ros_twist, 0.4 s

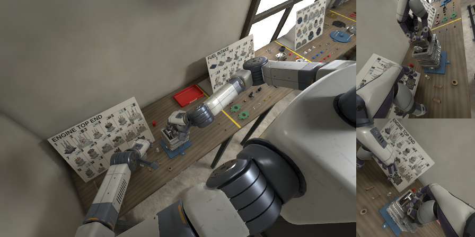R 420 121 224, 0 0 -100, 94 34 0, 3, tips 28 36 122, 22 63 122, 7 44 74, -10 40 66, -21 39 60. L 417 296 170, 0 1 -100, -67 74 0, 81, tips 15 2 124, 24 -95 125, 6 -95 125, -10 -40 66, -21 -39 59. Base. Camera 88 344 950, 44 -31 -84, -58 -82 0

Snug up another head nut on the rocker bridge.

right_twist: {linear: {x: 0.000, y: 0.000, z: 0.000}, angular: {x: 0.00, y: 0.00, z: 0.00}}
right_gripper: {position: 0.017}
right_thumb: {thumb_x: -0.018, thumb_y: -0.016, thumb_z: 0.006}
right_index: {index_x: -0.002, index_y: -0.001, index_z: 0.004}
right_middle: {middle_x: 0.000, middle_y: 0.000, middle_z: 0.000}
right_ring: {ring_x: 0.000, ring_y: 0.000, ring_z: 0.000}
right_little: {little_x: 0.000, little_y: 0.000, little_z: 0.000}
left_twist: {linear: {x: 0.000, y: 0.000, z: 0.000}, angular: {x: 0.00, y: 0.00, z: 0.00}}
left_gripper: {position: 0.082}
left_thumb: {thumb_x: 0.000, thumb_y: 0.000, thumb_z: 0.000}
left_index: {index_x: 0.000, index_y: 0.000, index_z: 0.000}
left_middle: {middle_x: 0.000, middle_y: 0.000, middle_z: 0.000}
left_ring: {ring_x: 0.000, ring_y: 0.000, ring_z: 0.000}
left_little: {little_x: 0.000, little_y: 0.000, little_z: 0.000}
cmd_vel: {linear: {x: 0.000, y: 0.000}, angular: {z: 0.000}}
